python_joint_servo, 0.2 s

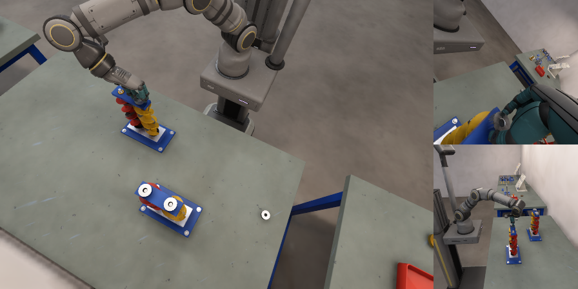R joints 26 39 -8 63 32 104 -132, 459 -153 1013, 0 0 -100, -17 99 0, 14, tips 13 20 105, 13 56 105, 6 37 61. Torso joints 524. Base. Camera 707 188 1502, -41 -12 -90, -44 89 8
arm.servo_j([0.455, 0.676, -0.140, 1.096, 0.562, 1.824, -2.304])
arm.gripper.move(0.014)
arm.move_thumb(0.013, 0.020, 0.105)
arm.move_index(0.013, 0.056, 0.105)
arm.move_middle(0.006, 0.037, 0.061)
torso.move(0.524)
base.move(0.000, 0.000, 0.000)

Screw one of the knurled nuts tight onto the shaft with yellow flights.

arm.servo_j([0.456, 0.665, -0.144, 1.114, 0.573, 1.806, -2.285])
arm.gripper.move(0.001)
arm.move_thumb(0.015, 0.044, 0.096)
arm.move_index(0.016, 0.032, 0.096)
arm.move_middle(0.006, 0.037, 0.058)
